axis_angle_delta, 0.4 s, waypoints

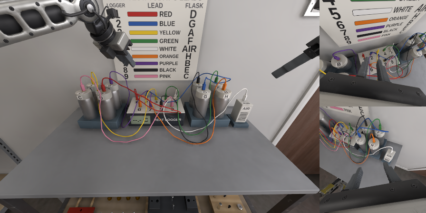R 470 -379 1096, 48 31 -82, 55 -83 0, 60. L 626 94 1091, 57 -35 -74, -52 -86 0, 23. Base. Head -3 31. Camera 130 -4 1192, 85 -4 -52, -4 -100 0

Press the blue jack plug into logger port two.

right position: 0.0 0.0 0.0; rotation: 0.45 -0.68 -0.57 0.8
left position: -8.3 5.1 -0.1; rotation: 0.36 0.75 -0.55 2.6; gripper: 6.0
base: 0.0 0.0 -0.1
head: 0.1 0.1
